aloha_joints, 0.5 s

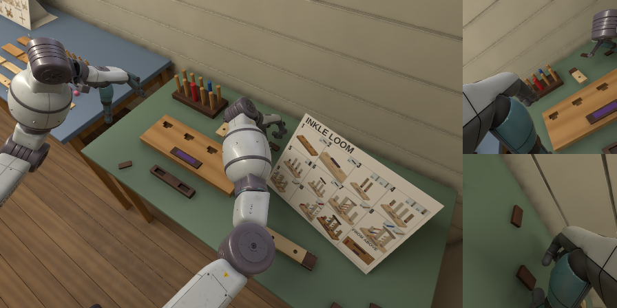R joints 114 14 -74 56 27 -85 36, 1032 -141 811, -5 -49 -87, 99 -11 0, 29, tips 24 24 133, 25 92 135, 9 55 93. L joints 96 42 -22 117 52 -115 37, 719 275 1050, 0 0 -100, -100 0 0, 119, tips 21 14 152, 30 -130 154, 6 -130 154. Torso joints 280. Base. Camera 408 -382 1637, 47 35 -81, 57 -82 -3
[1.675, 0.732, -0.381, 2.039, 0.913, -2.011, 0.652, 1.00, 0.021, 0.014, 0.152, 0.030, -0.130, 0.154, 0.006, -0.130, 0.154, 1.985, 0.242, -1.285, 0.972, 0.473, -1.477, 0.629, 0.24, 0.024, 0.024, 0.133, 0.025, 0.092, 0.135, 0.009, 0.055, 0.093, 0.280, 0.000, 0.000, 0.000]

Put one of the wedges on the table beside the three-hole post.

[1.675, 0.732, -0.381, 2.039, 0.913, -2.010, 0.652, 1.00, 0.021, 0.014, 0.152, 0.030, -0.130, 0.154, 0.006, -0.130, 0.154, 1.970, 0.246, -1.282, 0.978, 0.475, -1.469, 0.627, 0.24, 0.024, 0.024, 0.133, 0.025, 0.092, 0.135, 0.009, 0.055, 0.093, 0.280, 0.000, 0.000, 0.000]
